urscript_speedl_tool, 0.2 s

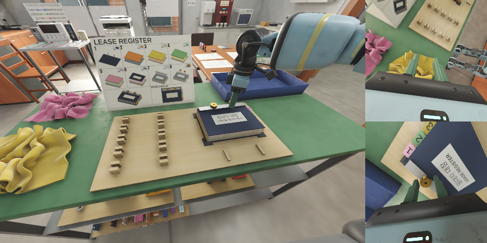R 205 291 416, 0 100 -1, -37 0 -93, 37. L -432 143 196, 55 79 28, 46 -1 -89, 36. Base. Head -7 44. Camera 366, 0 70 72, 100 0 0

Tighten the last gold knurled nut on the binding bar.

speedl(in_tool([0.000, 0.000, 0.000, 0.00, 0.01, -1.08]), a=5) # right
rq_move(170) # right
speedl(in_tool([0.000, 0.000, 0.000, 0.00, 0.00, 0.00]), a=5) # left
rq_move(171) # left
set_base([0.000, 0.000, 0.00])
set_head([0.00, 0.00])
